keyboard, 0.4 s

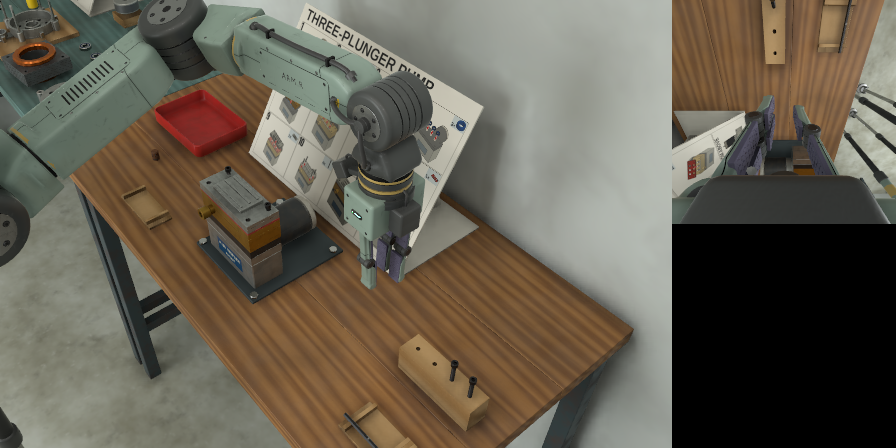R 51 666 616, -1 100 0, -78 -1 -62, 24. Base. Camera 826, -1 69 72, 100 1 0

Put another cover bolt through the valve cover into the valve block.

> d61 f15 s60
